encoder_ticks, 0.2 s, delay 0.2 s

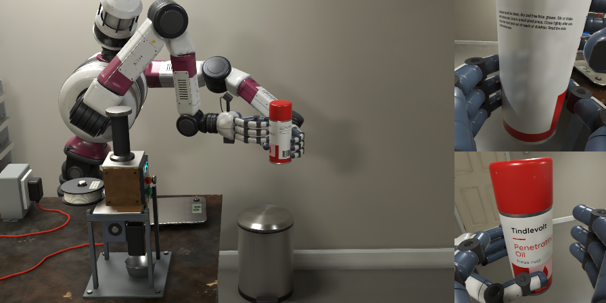R joints 164 -8 18 138 -146 -88 -97, 632 -201 171, 97 -26 0, -26 -97 0, 88, tips 0 -54 145, 23 52 147, 0 52 147, -23 52 147. L joints 114 -3 50 49 48 -61 -30, 671 -208 112, -17 -99 0, -99 17 0, 58, tips 0 41 145, 23 -34 147, 0 -34 147, -23 -34 147. Torso joints 109. Camera 564 -2130 761, -2 95 -33, 100 2 -2
3912,1956,2257,3622,391,1047,948,88,0,-54,145,23,52,147,0,52,147,-23,52,147,3350,2017,2616,2611,2596,1358,1709,58,0,41,145,23,-34,147,0,-34,147,-23,-34,147,109

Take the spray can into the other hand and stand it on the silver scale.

3969,1996,2316,3648,449,1051,884,88,0,-55,145,23,52,147,0,52,147,-23,52,147,3346,2016,2615,2608,2596,1356,1710,43,0,11,138,23,-18,144,0,-18,144,-23,-18,144,110
